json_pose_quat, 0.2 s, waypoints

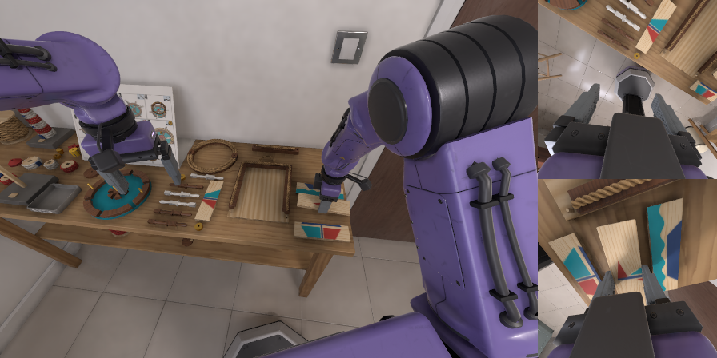R 461 -276 44, 0 0 -100, 90 -43 0, 49. L 447 160 276, 0 0 -100, 0 -100 0, 94. Base. Camera 126 -17 593, 65 -15 -75, -22 -98 0
{"right": {"position": [0.461, -0.276, 0.044], "rotation": [0.001, 0.845, 0.535, 0.001], "gripper": 0.049}, "left": {"position": [0.447, 0.160, 0.276], "rotation": [0.000, -1.000, 0.000, 0.000], "gripper": 0.094}, "base": [0.000, 0.000, 0.000]}

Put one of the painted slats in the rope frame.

{"right": {"position": [0.460, -0.269, 0.061], "rotation": [0.001, 0.899, 0.439, 0.001], "gripper": 0.039}}
